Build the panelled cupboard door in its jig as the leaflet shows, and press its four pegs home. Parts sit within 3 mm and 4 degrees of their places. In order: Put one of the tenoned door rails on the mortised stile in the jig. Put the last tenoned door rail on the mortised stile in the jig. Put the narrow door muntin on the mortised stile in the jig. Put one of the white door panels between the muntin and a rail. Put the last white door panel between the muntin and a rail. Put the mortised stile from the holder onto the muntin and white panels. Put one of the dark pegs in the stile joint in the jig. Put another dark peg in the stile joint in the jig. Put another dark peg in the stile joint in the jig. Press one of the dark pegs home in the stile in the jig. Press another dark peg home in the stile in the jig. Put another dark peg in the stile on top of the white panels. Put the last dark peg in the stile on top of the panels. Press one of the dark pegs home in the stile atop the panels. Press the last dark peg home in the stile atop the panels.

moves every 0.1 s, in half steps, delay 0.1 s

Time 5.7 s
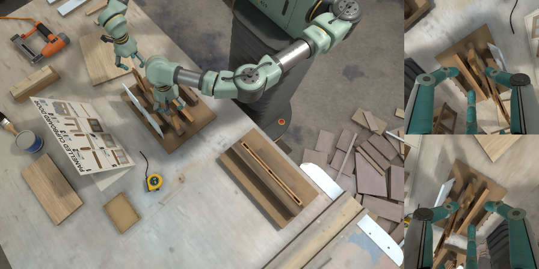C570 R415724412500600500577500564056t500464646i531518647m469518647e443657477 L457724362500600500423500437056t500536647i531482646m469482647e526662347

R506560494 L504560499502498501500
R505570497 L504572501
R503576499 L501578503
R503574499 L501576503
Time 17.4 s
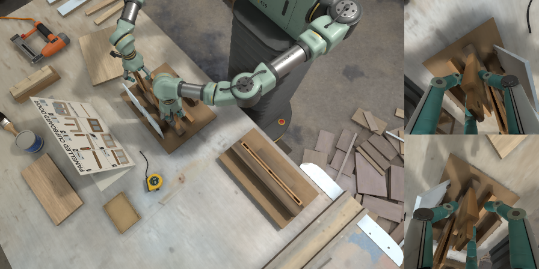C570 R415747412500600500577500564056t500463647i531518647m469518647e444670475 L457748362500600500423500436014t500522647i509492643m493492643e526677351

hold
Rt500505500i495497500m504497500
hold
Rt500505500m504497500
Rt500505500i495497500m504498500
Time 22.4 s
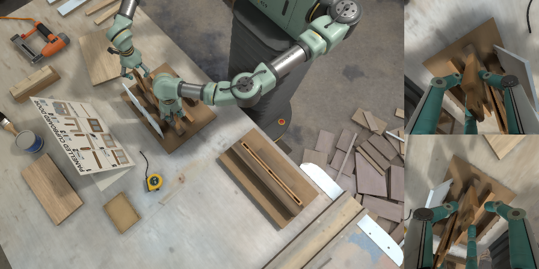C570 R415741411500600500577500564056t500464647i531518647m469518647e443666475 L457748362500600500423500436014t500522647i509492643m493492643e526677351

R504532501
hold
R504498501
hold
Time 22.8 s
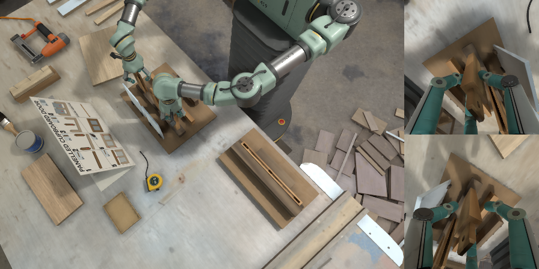C570 R415748411500600500577500564056t500464647i531518647m469518647e444671474 L457748362500600500423500436014t500522647i509492643m493492643e526677351

Rt500505500i495497500m505497500
hold
Rt500505500m505497500
Rt500505500i495497500m505497500
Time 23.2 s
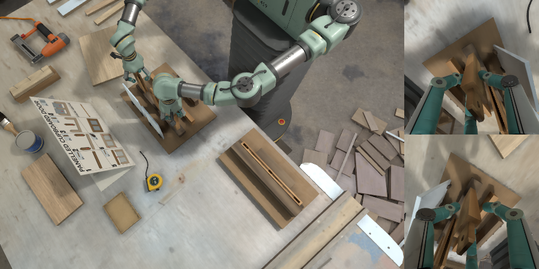C570 R415748411500600500577500564047t500468647i527516647m473516647e444671474 L457748362500600500423500436014t500522647i509492643m493492643e526677351

Rt500505500i495497500m505497500
Rt500505500i495497500m505497500
Rt500505500i495497500m505497500
Rt500505500i495497500m505497500
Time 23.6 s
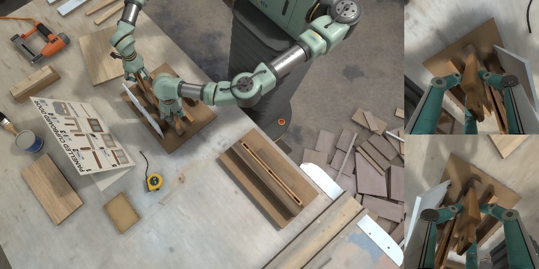C570 R415748411500600500577500564035t500474647i522513647m478513647e444671474 L457748362500600500423500436014t500522647i509492643m493492643e526677351

Rt500505500i495497500m505497500
Rt500505500i495497500m505497500
Rt500500499i495497500m505497500
Rt500499499i494496499m500499499
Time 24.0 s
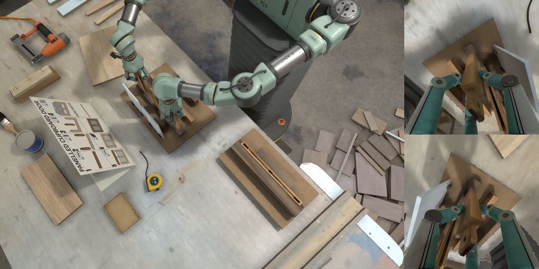C570 R415748411500600500577500564026t500477647i517511648m483511647e444671474 L457748362500600500423500436014t500522647i509492643m493492643e526677351

Ri494496499
Ri494496499
Ri498498499m502499500
Rt500509497i492494495m510494496
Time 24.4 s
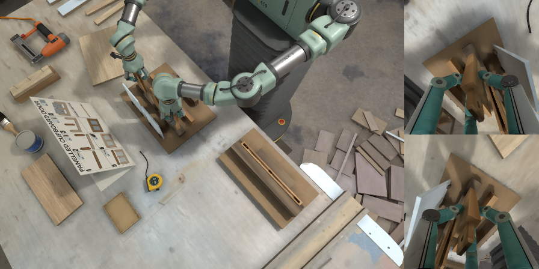C570 R415748411500600500577500564024t500475647i513508647m483510646e444671474 L457748362500600500423500436014t500522647i509492643m493492643e526677351

R504488501t500515494i485490490m518490491 L504486499
R504470501t500519491i481487486m520488487 L504466501
R503450503t500519491i486487489m513489491 L504444501
R506434502500502500500t500520491i489487491m509489493 L506428502
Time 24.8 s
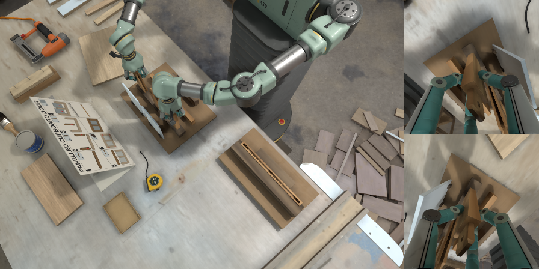C570 R415745411500600500577500564012t500477646i506507644m493507643e444670474 L457745362500600500423500436014t500522647i509492643m493492643e526676350

R519430500500506500500t500518492i489486491m508489494 L513426485500506500500
R539432489500512500500i490486491m508488493 L520430456500516500500
R564442478500518500500 L531442422501526498500e526468464
R586452467500526500500i491485491m508488493e501492484 L541452400501536498500
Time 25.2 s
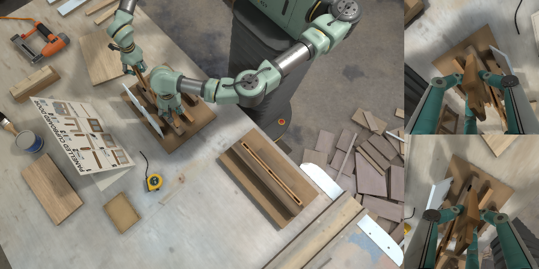C570 R418734410500600499580501560012t500476646i505507644m493507643e443663476 L458733358500600500420500440014t500522647i509492643m493492643e528668346

R601456461499532502500e502498480 L549456388501542498500
R610460458499536502500t500519491i492484491m507487493e503498470 L555456387501544498500
R612460460499536502500 L556454392499544497500
R613460463500536500500i492484492m506487494 L553456400499542497500
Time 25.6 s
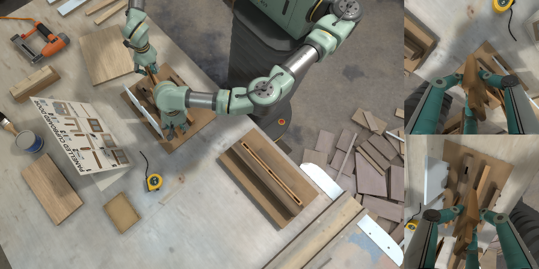C570 R436727403498600499590502543012t500476646i506506644m493506643e443661475 L466725338501600501407501462014t500522647i509492643m493492643e535662337

R610458466500536500500 L543456411499536497500
R605460467500534500500t500520491i493484493m505487495 L531464430501528498500
R593466471500530500500 L520478456500518500500
R572472477500522500500i495484492m504487494 L511488478500510500500
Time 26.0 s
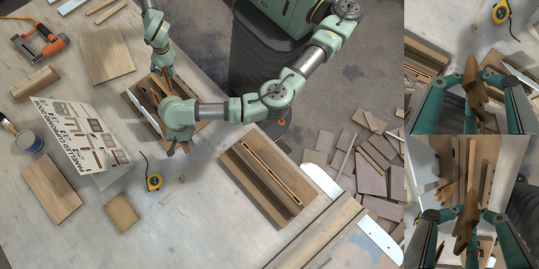C570 R455720396498600500597502523012t500476647i505506644m493506644e444659468 L473718322502600500402502483014t500522647i509492643m493492643e542656331

R547480486500514500500
R523488493
Rt500521490i496484493m503488495
hold
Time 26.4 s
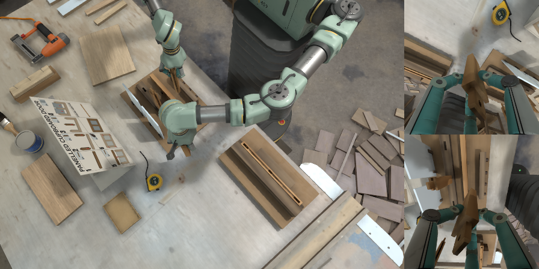C570 R462717393497600500599503515012t500475647i506505644m493505643e445658462 L473718320503600500401502486014t500522647i509492643m493492643e543655330

hold
Rt500522490m502487495
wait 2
R501498503 L503498503
L503498505
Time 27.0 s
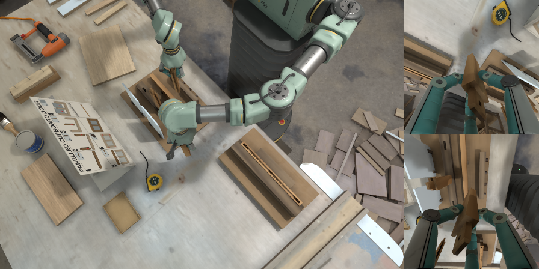C570 R462717393498600500599502515012t500475647i506505644m493505643e445658462 L473718320503600500401502486014t500522647i509492643m493492643e543655330

hold
R501498503
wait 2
B500500501
B499503507
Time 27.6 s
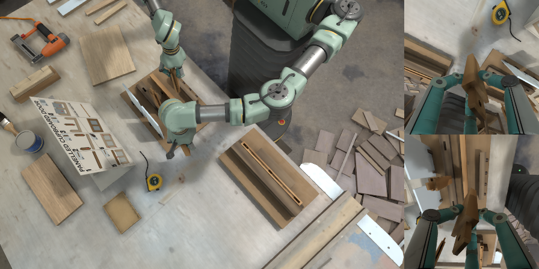C570 R462717394498600500599502515012t500475647i506505644m493505643e445659462 L473718321503600500401502486014t500522647i509492643m493492643e542655330

B499508520
Rt500523489i497485494m501487496 B497513535
B496518549
B495523561
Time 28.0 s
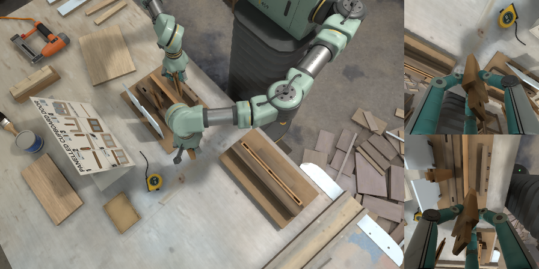C570 R466718387498600499598502520012t500475647i506505644m492505644e447659453 L481718315503600500402503481014t500522647i509492643m493492643e551655327

B494527570
B493529575
B493530578
B493529577
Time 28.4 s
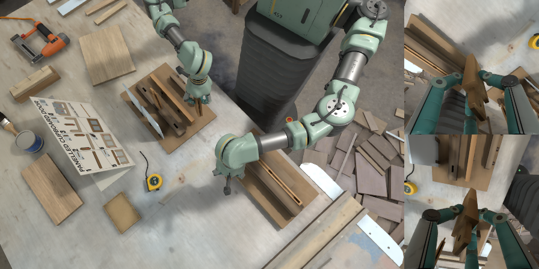C570 R490717360498600499592502538012t500475647i506505644m492505644e457659423 L518718292503600501407503462014t500522647i509492643m493492643e583655318

B493527574
B493525567
B495522558
B496517545
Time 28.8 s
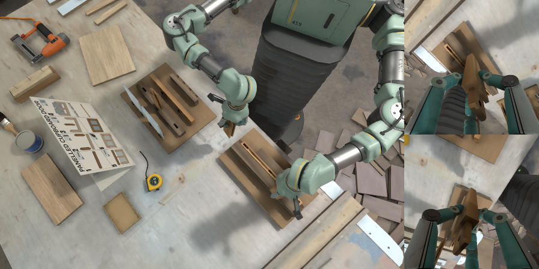C570 R516717340498600499584503555012t500475647i506505644m492505644e474659392 L557718278502600501416502446014t500522647i509492643m493492643e620655316

B498512531
B499506516
hold
hold
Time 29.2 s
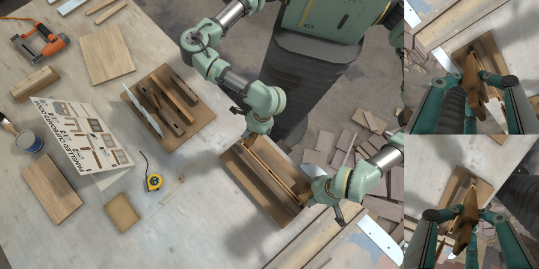C570 R536717329497600499577503564012t500475647i506505644m492505644e485659379 L584718273502600501423502436014t500522647i509492643m493492643e637655317

hold
hold
hold
R503508503498498499500 L503508503499500502500
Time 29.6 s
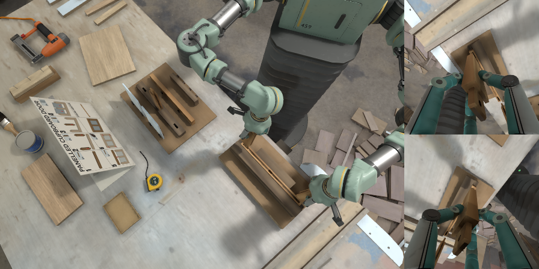C570 R534718330498600499577502564012t500475647i506505644m492505644e485659379 L582718273502600501423503436014t500522647i509492643m493492643e637655317

R496520505 L495518503499500504500
R489528507499496497500 L488526505497500503500
R487524506 L486524506497500503500
R492514506498498499500 L490516505
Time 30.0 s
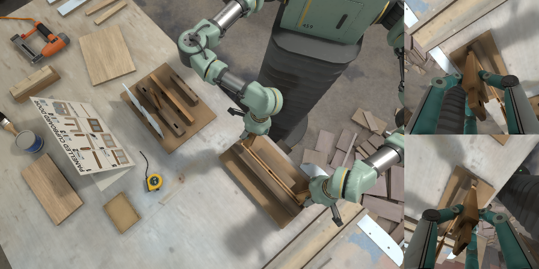C570 R534720330499600498576502565012t500475647i506505644m492505644e484661380 L582721273501600501423501436014t500522647i509492643m493492643e636657317

hold
hold
hold
hold
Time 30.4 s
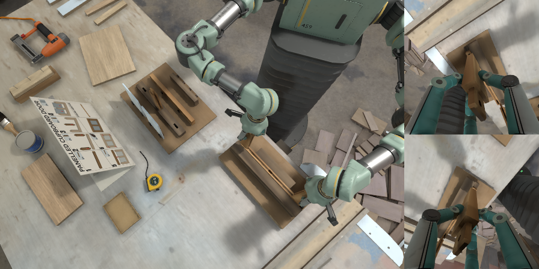C570 R533723330499600497575503566012t500475647i506505644m492505644e483662381 L580723273500600500423500436014t500522647i509492643m493492643e636659317

hold
R511498504 L509502505
R519498506 L517506507
R519498506
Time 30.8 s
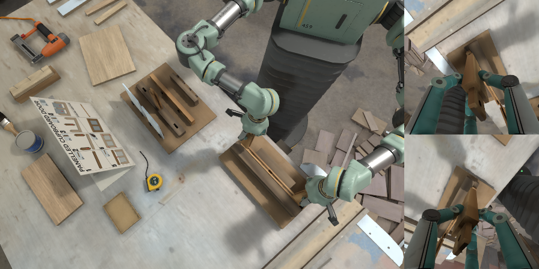C570 R534723330499600497575503566012t500475647i506505644m492505644e483662381 L581724273500600500423500436014t500522647i509492643m493492643e636659317

L511500506
hold
hold
hold
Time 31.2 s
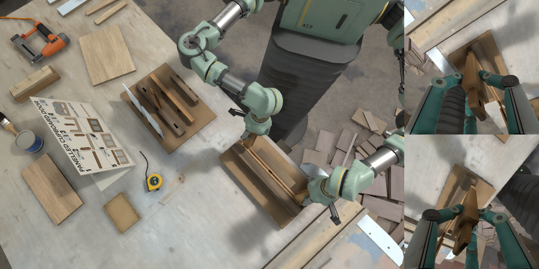C570 R536723330499600497575503566012t500475647i506505644m492505644e484663380 L582725273500600500423500436014t500522647i509492643m493492643e639660317

hold
hold
R501498503 L503500503
R501504503 L501504503
R501508504 L501508503
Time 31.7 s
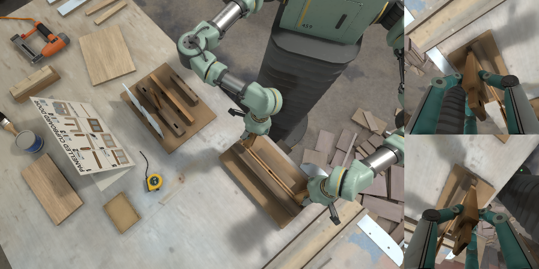C570 R535723331499600497575503566012t500475647i506505644m492505644e484663380 L582725274500600500423500436014t500522647i509492643m493492643e639660317

R499510502 L501510503
R499508502 L501510503
R499510502 L501510503
R501510503 L501510503
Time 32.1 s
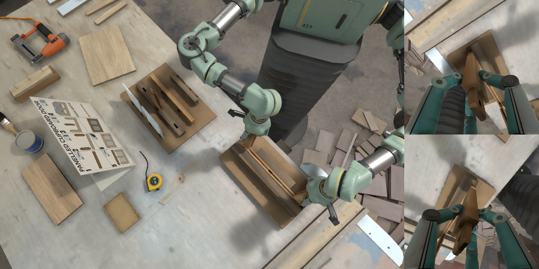C570 R535725330499600497575503566012t500475647i506505644m492505644e484664380 L582727273500600500423500436014t500522647i509492643m493492643e638661317

R501510503 L501510504
R502510501 L501510504
R504510501 L501510503
R504510501 L501510503
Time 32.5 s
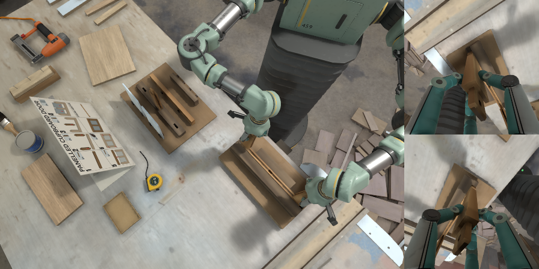C570 R535727330499600497575503566012t500475647i506505644m492505644e484665380 L582729273500600500423500436014t500522647i509492643m493492643e638662317

R501508503 L502510501
R501508503 L503510503
R499508504 L503510503
R501508504 L503508503
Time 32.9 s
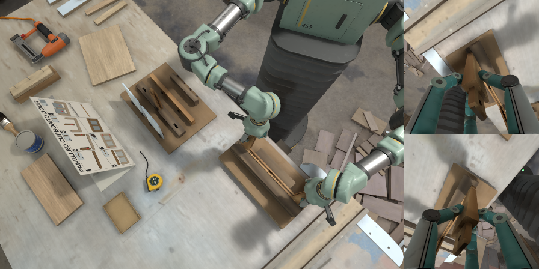C570 R536729330499600497575503566012t500475647i506505644m492505644e484667380 L582732273500600500423500436014t500522647i509492643m493492643e637664317

R499508504
R499510502
R499510502
R500508500
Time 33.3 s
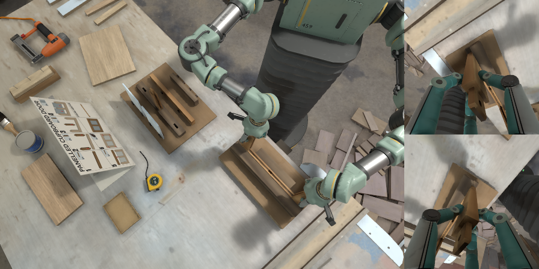C570 R535731331499600497575503566012t500475647i506505644m492505644e484668380 L582733273500600500423500436014t500522647i509492643m493492643e637665317

hold
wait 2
L501496503
hold
hold
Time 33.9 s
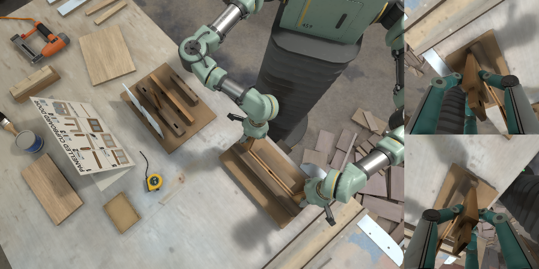C570 R535733330499600497575503566012t500475647i506505644m492505644e484669380 L582732273500600500423500436014t500522647i509492643m493492643e637664317

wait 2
Rt500515493i496493496m503495497 L503498505t500485493i499505499m501507498
R501500503t500504499i499498500m500498500 L501500504t500496499i500502500m500502500
Rt500499500i501500500m499500500 Lt500501500i501500500m499500500
Rt500497500i503500500m498500500 Lt500503500i503500500m497499500
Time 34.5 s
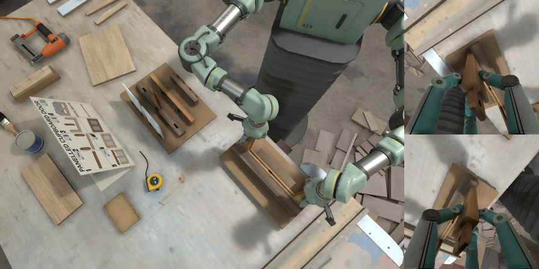C570 R535733330499600497575503566013t500475647i505506644m492506644e484669380 L582732273500600500423500436015t500522647i509491643m493491643e637664317

Rt500497500i504501500m497501500 Lt500503499i504499500m496499500
Rt500495499i507503500m493503500 Lt500504499i507497501m492497501
Rt500490500i519509502m484508502 Lt500508500i514494503m485494503
Rt500493500 Lt500505500m486495503
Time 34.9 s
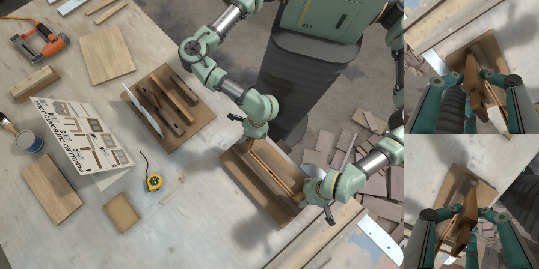C570 R535733330499600497575503566020t500471647i509508644m489507644e484669380 L582733273500600500423500436022t500527647i513490643m489490643e637665317

Rt500499500m489506502 Lt500502500i510496502m489496502
Rt500504500 Li505498501m494498501
R501496503t500505500 Li503499501
Ri501500500m498501500
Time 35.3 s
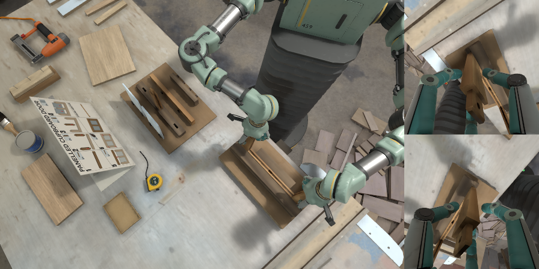C570 R535733330499600497575503566046t500466647i526516646m475515646e484669380 L582733273500600500423500436044t500531647i525485646m475485646e637665317

R502490501 L501492503
R502472501 L501478504
R502450501 L501458504
R501422503 L501434504m499500500
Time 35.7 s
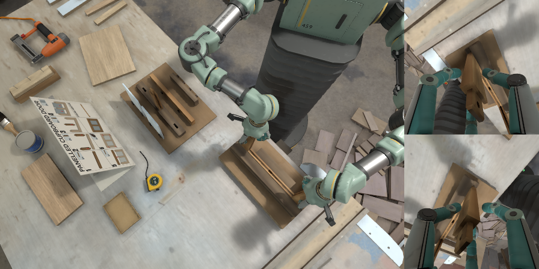C570 R535731330499600497575503566046t500469647i526516646m473516646e484668380 L582732273500600500423500436045t500531647i526484646m474484646e637664317

R499402504 L501420503
R493390508 L501416503500494500500
R481398515t500499500i501500500 L501422504500484500500
R452426531 L501428503500466500500
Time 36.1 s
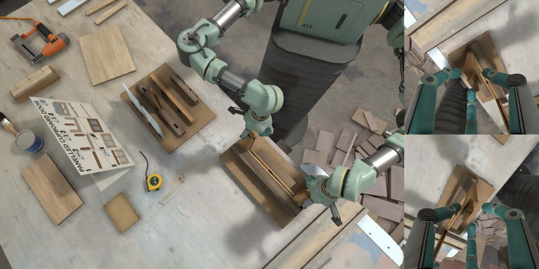C570 R535716330499600497575503566046t500469647i526516646m473516646e484658380 L582720273500600500424500436046t500531647i526484646m473484646e638656317

R425460545m499500500 L499432502500452500500
R399488560 L499434502502440501500
R388504567t500499500i501501500 L499436504502440501500
R386512568503500499500m499501500 L501446504500450500500
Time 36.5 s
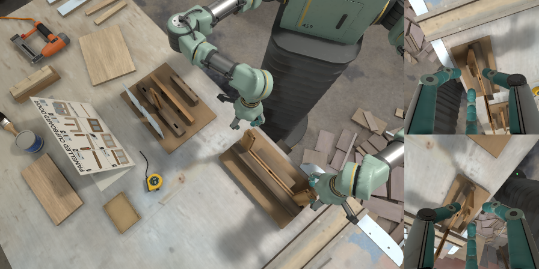C570 R524707337499600497575503566047t500468647i527516646m473516646e475652390 L582707272500600500443500418046t500531647i526485646m473484646e637649318

R390516568t500499500i501501500 L500460506500466500500
R391516566
R387516563502502501500t500499500i501500500m499501500
R384516559
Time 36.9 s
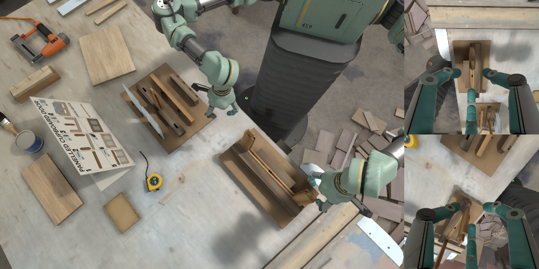C570 R503710349500600498575502566050t500467647i528517647m472516646e464653409 L581700273500600500465500406046t500531647i526485646m473484646e636645318

R382518559t500499500i501500500
R385518564
R387516569t500499500i501501500m499500500
R389512569
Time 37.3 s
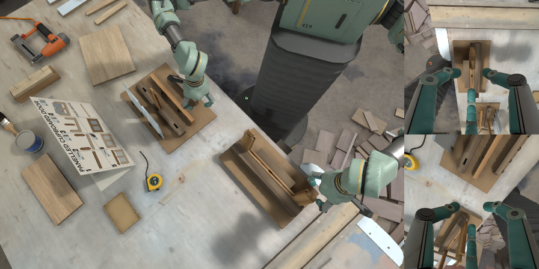C570 R482713360500600498576501565051t500466647i529516647m471517646e458655428 L581700273500600500465500406046t500531647i526485646m473484646e636645318

R389510565502502501500t500499500i501501500
R387510563m499501500
R387512563t500499500i501501500
R387518564 L504498501
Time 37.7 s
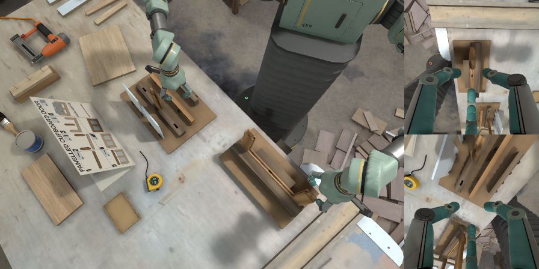C570 R461716372500600499576500565053t500465647i530517647m470517646e456656443 L581700273500600500465500406046t500531647i526485646m473484646e636645318

R392520562
R407518554
R430518541
R462524526
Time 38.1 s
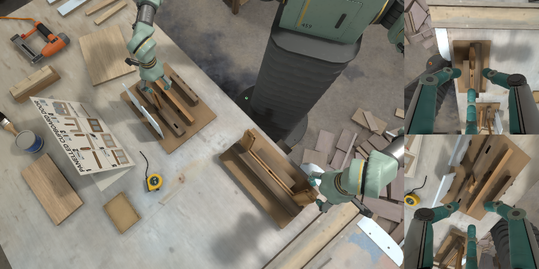C570 R441720383501600499576500564055t500465647i531518647m470518646e457658453 L581700273500600500465500406046t500531647i526485646m473484646e636645318

R485530514
R500522506
R502508501500502500500
R504498501
